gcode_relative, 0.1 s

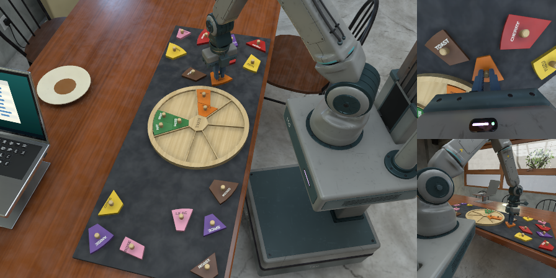R 351 -332 764, 0 0 -100, -95 -31 0, 12. Base. Camera 499 556 1661, -7 -56 -82, -99 13 -1

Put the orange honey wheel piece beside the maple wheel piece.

G91 G1 X0.0 Y0.0 Z1.0 A0.0 B0.0 C0.0 S0.0
